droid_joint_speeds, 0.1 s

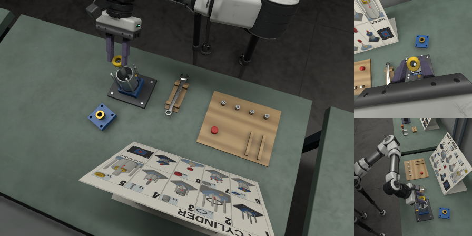R joints -29 107 78 124 108 94 -95, 687 -224 192, 63 0 -78, 0 -100 0, 34. Torso joints 606. Base. Camera 970 97 747, -29 -16 -94, -35 94 -5

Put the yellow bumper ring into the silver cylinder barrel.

[0.00, -0.05, 0.05, 0.00, 0.03, -0.04, -0.02, 0.74, 0.000, 0.000, 0.000, 0.00]
